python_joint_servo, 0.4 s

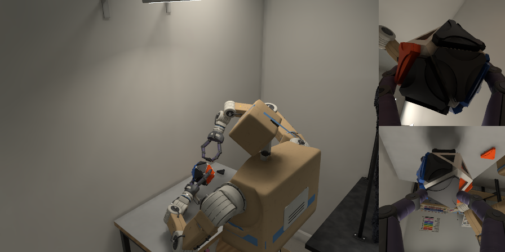R joints 113 34 -105 74 -61 52 -48, 464 -157 232, -10 68 -73, -98 -21 -7, 43, tips 0 -29 146, 0 30 146. L joints 32 6 -34 72 -41 28 -33, 447 -84 162, 20 -94 29, 81 0 -58, 115, tips 0 66 148, 0 -66 148. Torso joints 467. Base. Camera -529 935 1020, 67 -64 -38, -71 -70 -5
right.servo_j([1.971, 0.599, -1.824, 1.285, -1.062, 0.907, -0.833])
right.gripper.move(0.043)
right.move_thumb(0.000, -0.029, 0.146)
right.move_index(0.000, 0.030, 0.146)
left.servo_j([0.556, 0.102, -0.602, 1.258, -0.712, 0.491, -0.576])
left.gripper.move(0.115)
left.move_thumb(0.000, 0.066, 0.148)
left.move_index(0.000, -0.066, 0.148)
torso.move(0.467)
base.move(0.000, 0.000, 0.000)

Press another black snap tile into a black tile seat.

right.servo_j([1.948, 0.602, -1.804, 1.298, -1.046, 0.890, -0.814])
right.gripper.move(0.028)
right.move_thumb(0.000, -0.021, 0.144)
right.move_index(0.000, 0.016, 0.144)
left.servo_j([0.556, 0.102, -0.602, 1.259, -0.712, 0.491, -0.575])
left.gripper.move(0.100)
left.move_thumb(0.000, 0.036, 0.151)
left.move_index(0.000, -0.021, 0.151)
